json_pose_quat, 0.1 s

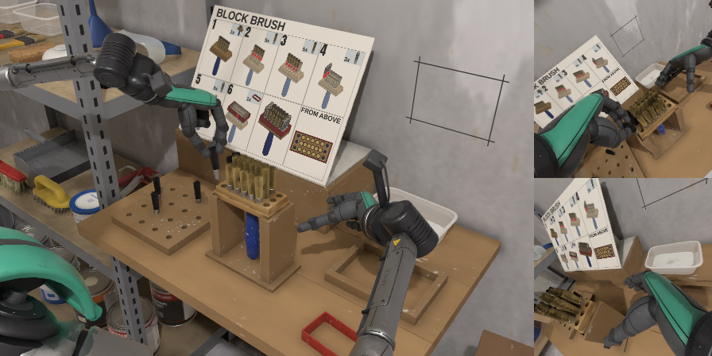R 615 -166 146, -19 86 -47, 98 13 -17, 96, tips 15 -12 123, 21 106 124, 4 106 125, -13 107 122, -28 104 102. L 547 25 242, 9 -15 -98, -96 23 -13, 5, tips 15 -38 124, 24 -60 125, 6 -56 125, -10 -43 56, -22 -42 51. Base. Camera -27 -575 692, 66 54 -53, 63 -78 -1
{"right": {"position": [0.615, -0.166, 0.146], "rotation": [0.432, -0.599, -0.614, -0.281], "gripper": 0.096, "thumb": [0.015, -0.012, 0.123], "index": [0.021, 0.106, 0.124], "middle": [0.004, 0.106, 0.125], "ring": [-0.013, 0.107, 0.122], "little": [-0.028, 0.104, 0.102]}, "left": {"position": [0.547, 0.025, 0.242], "rotation": [0.012, 0.614, -0.784, 0.089], "gripper": 0.005, "thumb": [0.015, -0.038, 0.124], "index": [0.024, -0.060, 0.125], "middle": [0.006, -0.056, 0.125], "ring": [-0.010, -0.043, 0.056], "little": [-0.022, -0.042, 0.051]}, "base": [0.000, 0.000, 0.000]}

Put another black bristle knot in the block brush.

{"left": {"position": [0.551, 0.017, 0.234], "rotation": [0.012, 0.612, -0.786, 0.088], "gripper": 0.000, "thumb": [0.016, -0.049, 0.121], "index": [0.022, -0.054, 0.123], "middle": [0.006, -0.052, 0.123], "little": [-0.021, -0.041, 0.051]}}
